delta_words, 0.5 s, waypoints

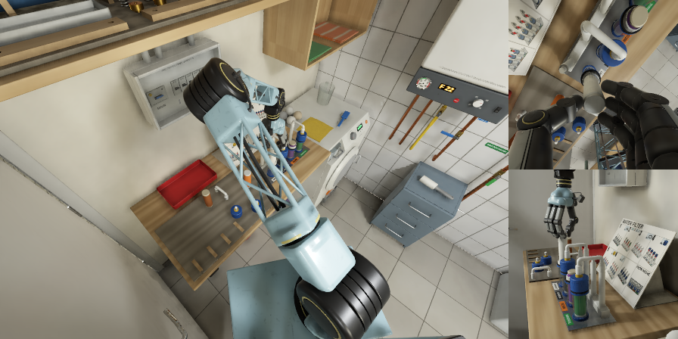R 98 803 795, 7 100 -4, 98 -8 -20, 33, tips 0 -28 176, 30 20 177, 0 29 179, -30 19 177. Camera 1045, 0 78 62, 100 0 0

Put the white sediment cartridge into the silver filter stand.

R right 1 down 5 tipaway 0 close 15t500509498i500499500m500488497r500499500
